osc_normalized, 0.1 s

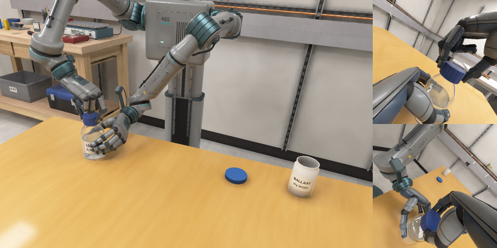R 581 -113 140, 1 0 -100, -4 100 0, 38, tips 17 18 122, 23 71 123, 6 70 123, -8 29 64, -17 31 56. L 580 -118 58, 60 -70 -38, -77 -64 -2, 61, tips 20 -9 123, 22 -87 123, 4 -85 124, -12 -83 119, -28 -78 107. Camera 1238 330 507, -87 -20 -45, -25 97 6

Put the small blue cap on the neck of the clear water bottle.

[0.007, -0.001, -0.001, 0.001, 0.005, -0.313, 0.49, -0.008, -0.003, 0.000, 0.000, 0.000, 0.000, 0.000, 0.000, 0.000, 0.000, 0.000, 0.000, 0.000, 0.000, 0.000, 0.000, 0.000, 0.000, 0.000, 0.000, 0.000, 0.00, 0.000, 0.000, 0.000, 0.001, 0.007, -0.001, 0.000, 0.000, 0.000, 0.000, 0.000, 0.000, 0.000, 0.000, 0.000]
